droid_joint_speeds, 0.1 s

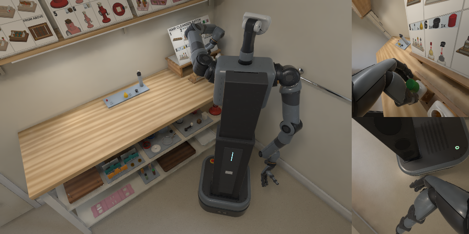R joints -22 21 -51 47 29 -41 -19, -119 -299 467, -80 -39 -46, 23 52 -82, 96, tips 17 -13 122, 29 106 123, 6 107 125, -18 107 121. L joints 101 45 -117 58 -76 100 -36, 602 262 1020, 0 0 -100, 51 -86 0, 42, tips 16 -17 123, 26 -76 125, 6 -76 125, -13 -41 67. Torso joints 704. Base. Camera -935 98 1896, 68 20 -70, 21 -97 -8

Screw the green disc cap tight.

[0.00, 0.00, 0.00, 0.00, 0.00, 0.00, 0.00, 0.00, 0.000, 0.000, 0.000, 0.000, 0.000, 0.000, 0.000, 0.000, 0.000, 0.000, 0.000, 0.000, -0.43, -0.33, 0.16, -1.17, 0.71, 0.61, 1.03, 0.56, 0.000, 0.000, 0.000, 0.000, 0.000, 0.000, 0.000, 0.000, 0.000, 0.000, 0.000, 0.000, 0.000, 0.000, 0.000, 0.00]
